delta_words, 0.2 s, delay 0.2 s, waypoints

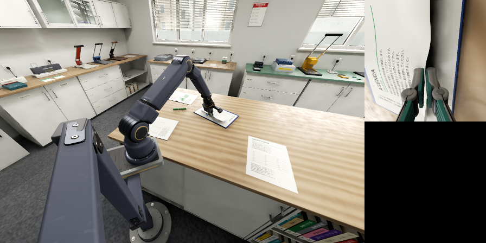R 225 535 782, 33 88 34, -61 47 -64, 2. Camera 570, 0 61 79, 100 0 0

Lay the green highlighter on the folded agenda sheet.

R up 6 tipaway 0 open 35
